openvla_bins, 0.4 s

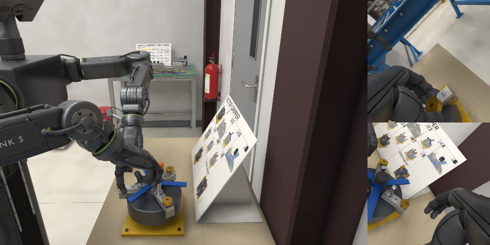R -98 137 546, 1 93 37, 90 -17 40, 51, tips 13 7 104, 20 71 105, 5 71 105, -8 34 55, -18 33 50. L -160 126 731, 1 92 38, -1 -38 92, 19, tips 13 -23 104, 20 -55 105, 5 -54 105, -8 -35 47, -18 -35 43. Base. Camera 542, -1 -93 -38

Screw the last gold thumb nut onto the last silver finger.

128 128 128 128 128 128 162 128 128 128 128 128 128 128 128 128 128 128 128 128 128 128 123 142 117 128 128 128 13 128 128 128 128 128 128 128 128 128 128 128 128 128 128 128 128 128 128
